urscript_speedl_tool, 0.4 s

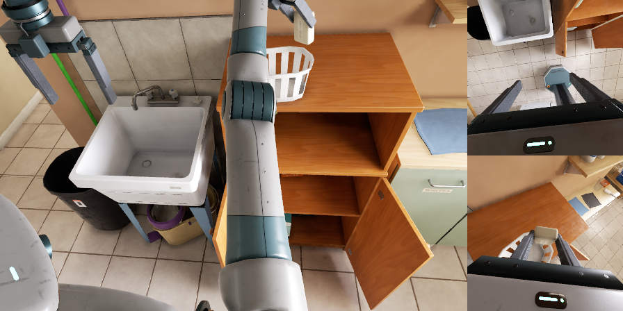R 160 409 836, 53 77 37, 65 -9 -75, 55. L -366 380 512, 0 100 0, 99 0 -10, 128. Camera 1385, -7 76 64, 100 9 0

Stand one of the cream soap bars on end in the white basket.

speedl(in_tool([-0.054, -0.044, 0.034, 0.04, -0.05, 0.13]), a=5) # right
rq_move(165) # right
speedl(in_tool([0.000, -0.001, 0.000, 0.00, 0.00, 0.00]), a=5) # left
rq_move(0) # left
